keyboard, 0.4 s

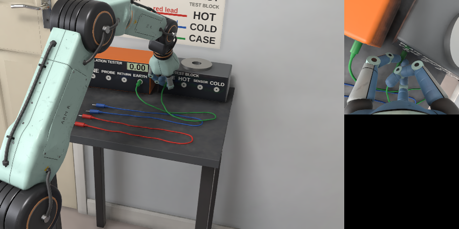R 9 510 1185, 10 87 48, 98 0 -19, 11, tips 0 -10 140, -18 -10 95, -2 10 144. Camera 1366, 3 47 88, 100 -6 0

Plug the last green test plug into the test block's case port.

> d2 f1 w7 x3
